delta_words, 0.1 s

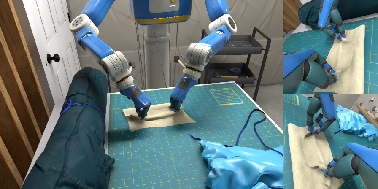R -30 517 683, -4 98 21, 73 17 -66, 0, tips 15 41 126, 17 54 126, 6 45 63. L 111 516 716, -3 98 21, 56 -16 82, 0, tips 16 -41 123, 17 -56 124, 6 -45 63. Camera 547, -3 53 85, 100 5 0

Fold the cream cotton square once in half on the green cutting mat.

R right 1 near 1t501519493i503478491m500500500 L right 1 near 2t501490496i502510496m500500500
